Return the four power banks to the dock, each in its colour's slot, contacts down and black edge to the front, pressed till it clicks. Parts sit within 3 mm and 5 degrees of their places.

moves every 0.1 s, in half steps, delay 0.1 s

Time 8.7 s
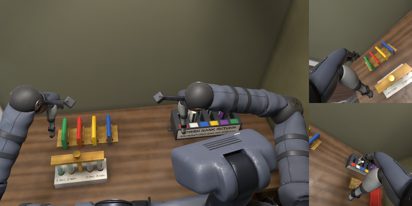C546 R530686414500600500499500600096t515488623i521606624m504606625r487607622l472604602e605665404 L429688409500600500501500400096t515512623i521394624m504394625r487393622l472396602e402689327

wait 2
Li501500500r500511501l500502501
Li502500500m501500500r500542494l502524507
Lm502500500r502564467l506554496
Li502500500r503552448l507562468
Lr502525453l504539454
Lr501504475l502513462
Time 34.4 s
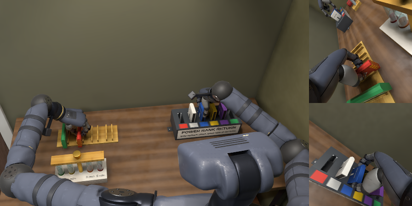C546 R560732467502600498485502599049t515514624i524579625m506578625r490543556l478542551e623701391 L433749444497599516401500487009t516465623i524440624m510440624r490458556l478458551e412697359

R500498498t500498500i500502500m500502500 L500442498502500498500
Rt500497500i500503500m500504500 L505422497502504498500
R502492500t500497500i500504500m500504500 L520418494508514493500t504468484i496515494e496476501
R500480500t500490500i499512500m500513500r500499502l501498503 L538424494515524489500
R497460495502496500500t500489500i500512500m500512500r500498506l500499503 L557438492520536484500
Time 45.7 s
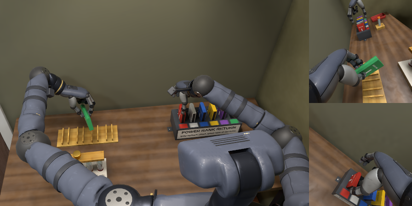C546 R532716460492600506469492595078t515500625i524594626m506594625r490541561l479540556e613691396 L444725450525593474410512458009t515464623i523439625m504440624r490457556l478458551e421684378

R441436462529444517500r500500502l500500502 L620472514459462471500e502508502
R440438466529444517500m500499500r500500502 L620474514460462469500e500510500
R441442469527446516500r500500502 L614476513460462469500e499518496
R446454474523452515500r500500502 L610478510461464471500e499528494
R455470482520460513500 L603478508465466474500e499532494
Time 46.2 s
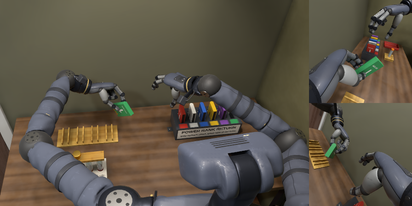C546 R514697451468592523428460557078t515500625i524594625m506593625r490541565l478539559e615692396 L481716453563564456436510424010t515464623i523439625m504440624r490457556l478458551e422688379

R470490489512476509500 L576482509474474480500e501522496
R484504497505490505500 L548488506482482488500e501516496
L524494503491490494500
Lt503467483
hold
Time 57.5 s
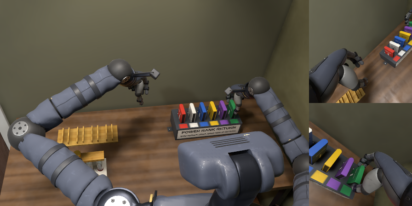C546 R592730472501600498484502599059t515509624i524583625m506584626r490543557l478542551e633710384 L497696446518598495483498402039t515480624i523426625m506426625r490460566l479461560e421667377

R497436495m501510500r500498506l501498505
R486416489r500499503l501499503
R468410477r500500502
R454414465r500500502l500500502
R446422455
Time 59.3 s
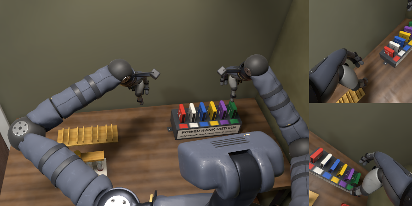C546 R578699460501600498484502599079t515500624i523593625m507594626r490540566l479539560e628696391 L497696446518598495483498402039t515480624i523426625m506426625r490460566l479461560e421667377

done
